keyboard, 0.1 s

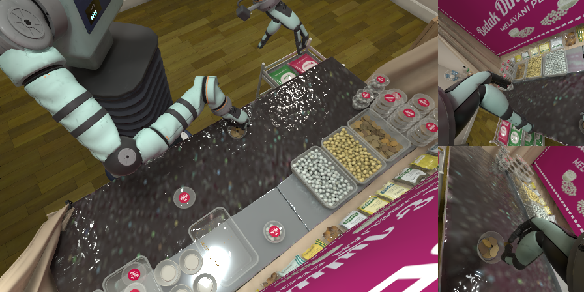R 59 737 469, 0 100 0, 97 0 -26, 1, tips 14 29 91, 16 47 92, 6 37 55. L 153 457 530, 0 100 0, -98 0 19, 81, tips 13 10 103, 18 -89 104, 3 -89 105. Camera 775, 0 88 48, 100 0 0

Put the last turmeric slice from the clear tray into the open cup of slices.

R> f3 w2 x1
